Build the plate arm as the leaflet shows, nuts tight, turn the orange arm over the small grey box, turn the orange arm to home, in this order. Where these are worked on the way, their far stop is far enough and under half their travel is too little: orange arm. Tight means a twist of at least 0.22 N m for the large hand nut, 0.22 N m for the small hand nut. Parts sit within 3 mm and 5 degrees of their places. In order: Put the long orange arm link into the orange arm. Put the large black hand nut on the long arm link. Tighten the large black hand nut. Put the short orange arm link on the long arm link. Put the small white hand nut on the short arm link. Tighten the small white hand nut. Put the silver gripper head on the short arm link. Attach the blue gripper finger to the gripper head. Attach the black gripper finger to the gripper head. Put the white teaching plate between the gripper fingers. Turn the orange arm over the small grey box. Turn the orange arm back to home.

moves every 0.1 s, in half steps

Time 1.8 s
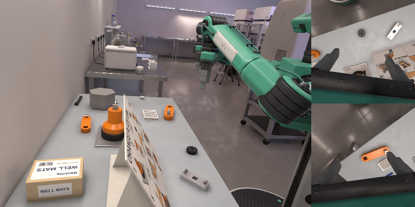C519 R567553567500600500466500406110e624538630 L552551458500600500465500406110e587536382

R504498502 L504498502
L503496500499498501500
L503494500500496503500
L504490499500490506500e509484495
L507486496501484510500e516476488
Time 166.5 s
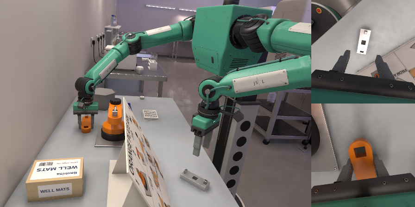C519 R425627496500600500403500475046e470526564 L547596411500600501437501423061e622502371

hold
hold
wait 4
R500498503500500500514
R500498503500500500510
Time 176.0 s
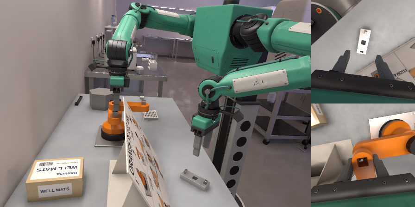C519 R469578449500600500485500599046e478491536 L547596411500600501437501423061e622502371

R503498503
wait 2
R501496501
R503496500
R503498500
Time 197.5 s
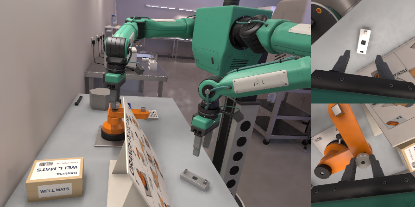C519 R468576448500600500487500401033e476506540 L547596411500600501437501423061e622503371

R503502503
R503502503
R503502503
R503502503
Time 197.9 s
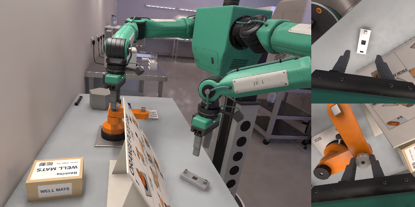C519 R468577448500600500487500401033e476506540 L547596411500600501437501423061e622503371

R503502503
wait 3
R501498504
R501500504
R503502503
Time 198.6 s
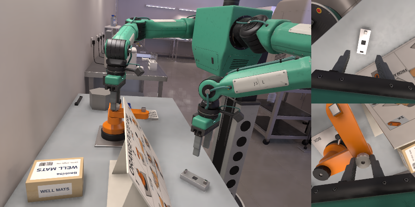C519 R468578448500600500487500401033e476507540 L547596411500600501437501423061e622503371

R503504503
R503504503500510500500
R503502503500526500500
R501502504500546500500
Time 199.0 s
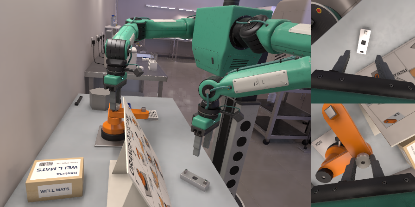C519 R468578448500600500475500403033e476507539 L547596411500600501437501423061e622503371

R501502504500566500500
R501502504500582500500
R503500503500592500500
R503500503500596500500
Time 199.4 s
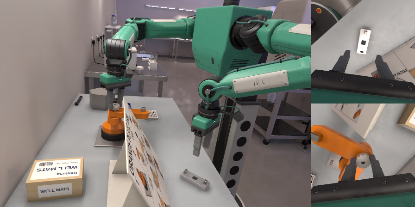C519 R468578448500600500425500434033e476507540 L547596411500600501437501423061e622503371

R503502503500598500500
R503502503500598500500
R503500503500598500500
R501500504500596500500
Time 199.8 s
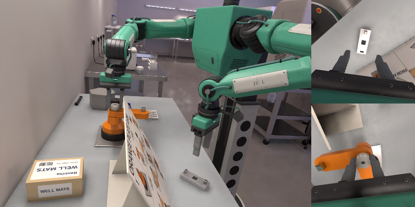C519 R468578448500600500400500498033e476507540 L547596411500600501437501423061e622503371

R501502504500596500500
R501502504500598500500
R503500503500598500500
R503500503501598501500
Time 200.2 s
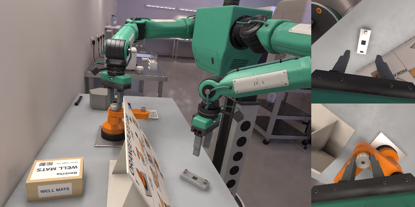C519 R468578448500600500422500563033e476507540 L547596411500600501437501423061e622503371

R503502503501598501500
R501500504500596500500
R501500504500596500500
R501502504501596501500
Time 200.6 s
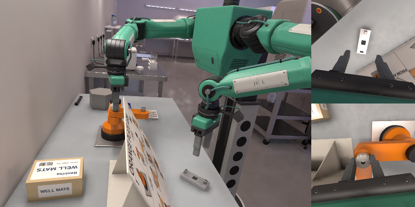C519 R468578448500600500481500598033e476507540 L547596410500600501437501423061e622503371

R501502504501598501500
R503500503500598500500
R503500503500598500500
R501500504500594500500
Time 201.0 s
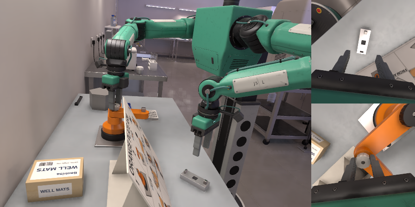C519 R468578448500600500549500587033e476507540 L547596411500600501437501423061e622503371

R501502504500588500500
R501500504500578500500
R501500504500566500500
R501502504500552500500
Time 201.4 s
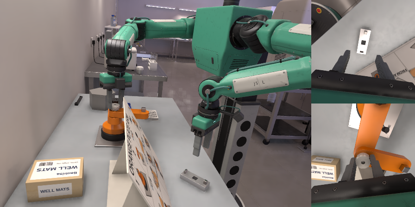C519 R468578448500600500586500551033e476507540 L547596411500600501437501423061e622503371

R501502504500538500500
R501500504500524500500
R501500504500512500500
hold
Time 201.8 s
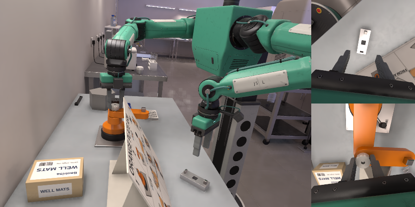C519 R468578448500600500593500537033e476507540 L547596411500600501437501423061e622503371

hold
R501500504500498500505
hold
hold
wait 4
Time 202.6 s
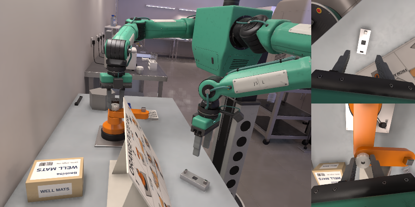C519 R468578448500600500593500537033e476507540 L547596411500600501437501423061e622503371

hold
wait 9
R503498503500500500518
hold
hold
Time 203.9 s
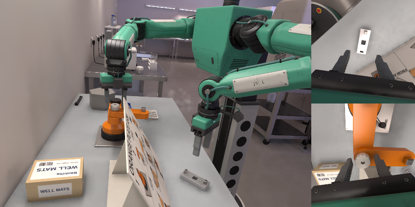C519 R468578448500600500593500537051e476507540 L547596411500600501437501423061e622503371

hold
hold
hold
R500498503
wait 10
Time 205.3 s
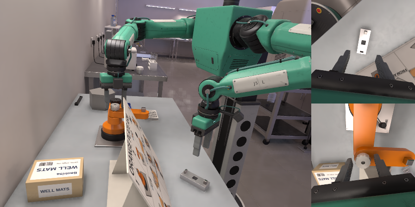C519 R468578448500600500593500537051e476507540 L547596411500600501437501423061e622503371

R503496503500486500500
R503496503500462500500
R503498503500444500500
R500498503500436500500
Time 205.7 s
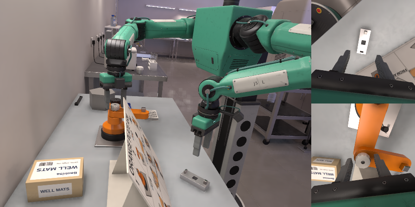C519 R468578448500600500582500557051e476507540 L547596411500600501437501423061e622503371

R500498503500436500500
R503498503500436500500
R503498503500436500500
R501498504500436500500
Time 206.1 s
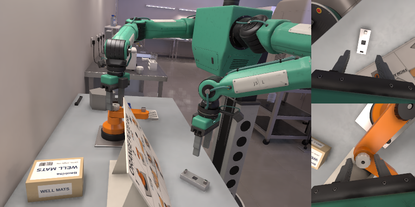C519 R468578448500600500547499588051e476507539 L547596411500600501437501423061e622503371

R500498503500436500500
R500498503499436499500
R503498503499436499500
R501498504499436501500
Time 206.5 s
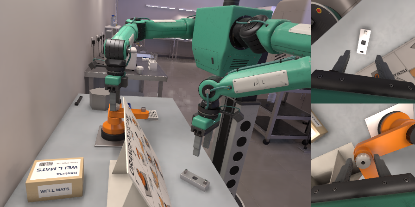C519 R467578448501600500502500600051e476507540 L547596411500600501437501423061e622503371

R503498503499436501500
R503498503500438500500
R503498503500438500500
R501498501500436500500
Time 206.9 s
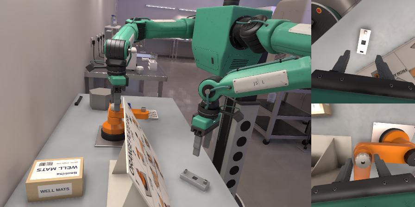C519 R468578448500600500458500591051e476507540 L547596411500600501437501423061e622503371

R500498503500436500500
R501498504500436500500
R501498504500436500500
R501496501500436500500
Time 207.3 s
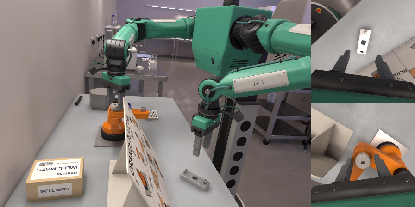C519 R467578448500600501421500562051e476507539 L547596411500600501437501423061e622503371

R501496501500436500500
R503498503500436500500
R503498503500436500500
R503498503499436499500
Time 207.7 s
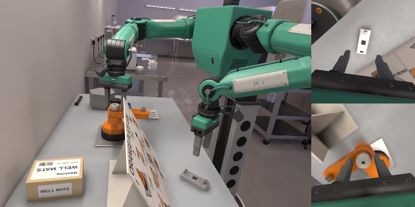C519 R468578448500600501402500520051e476507539 L547596411500600501437501423061e622503371

R500498503499436499500
R500498503500438500500
R501498504500438500500
R503498503500450500500
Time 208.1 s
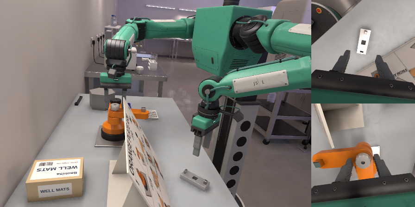C519 R468578448500600501403500474051e476507539 L547596411500600501437501423061e622503371

R501498501499474501500
hold
R501498504500500500500
hold
hold
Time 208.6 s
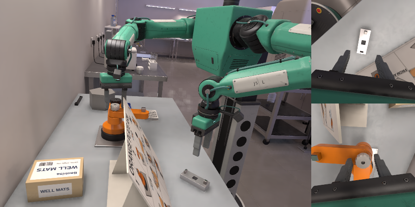C519 R468578448500600501407500463051e476507539 L547596411500600501437501423061e622503371

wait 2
R503496503500500500495
hold
R503498503500500500495
hold
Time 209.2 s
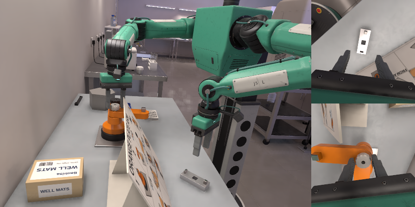C519 R468578448500600501407500463042e476507539 L547596411500600501437501423061e622503371

R500498503500500500495
hold
R503498503499500501495
R503498503
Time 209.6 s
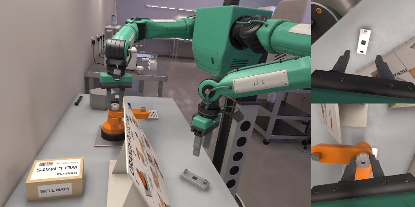C519 R468578448500600501407500463034e476507539 L547596411500600501437501423061e622503371

R503498503500500500495
hold
hold
hold
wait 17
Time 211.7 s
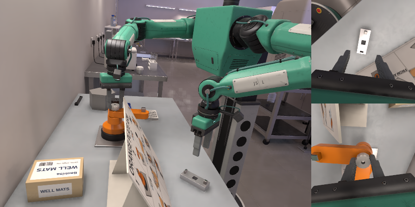C519 R468578448500600501407500463033e476507539 L547596411500600501437501423061e622503371

R501498504500508500500
R501498504500520500500
R501498504500528500500
R503498503500532500500
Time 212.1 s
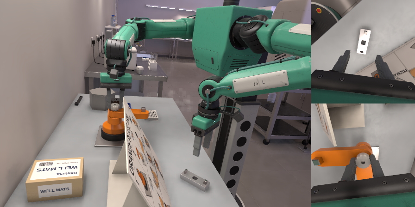C519 R468578448500600501403500477033e476507539 L547596410500600501437501422061e622503371

R503498503500532500500
R503498503499532501500
R501498504499532501500
R501498504500532500500
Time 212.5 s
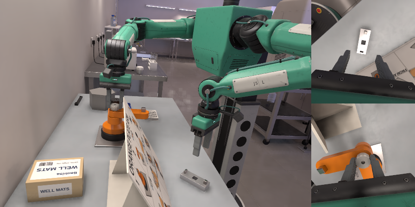C519 R468578448500600501400500500033e476507540 L547596411500600501437501423061e622503371

R501498504500532500500
R500498503500532500500
R501498501500532500500
R503498503500532500500
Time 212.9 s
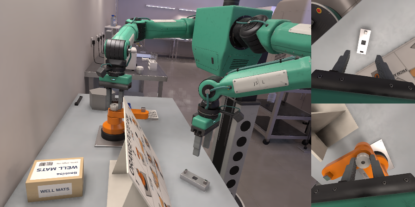C519 R467578448500600501403500524033e476507539 L547596411500600501437501423061e622503371

R503498503500532500500
R503498503500532500500
R503498503500532500500
R503498503500532500500
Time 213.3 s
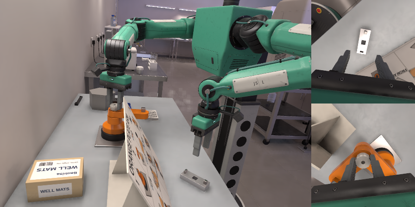C519 R467578448500600501411500545033e476507539 L547596411500600501437501423061e622503371

R503498503500532500500
R503498503500532500500
R501498504500524500500
R501498504500512500500
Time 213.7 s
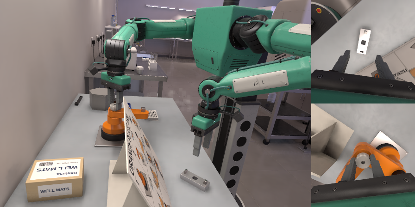C519 R467578448500600501421500562033e476507539 L547596411500600501437501423061e622503371

hold
hold
R503498503500504500500
R503498503500528500500
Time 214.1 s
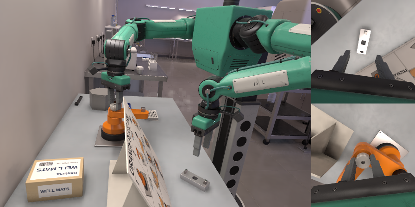C519 R467578448500600501424500565033e476507539 L547596411500600501437501422061e622503371

R501498504500554500500
R501498504500568500500
R501498504500570500500
R501498504500570500500
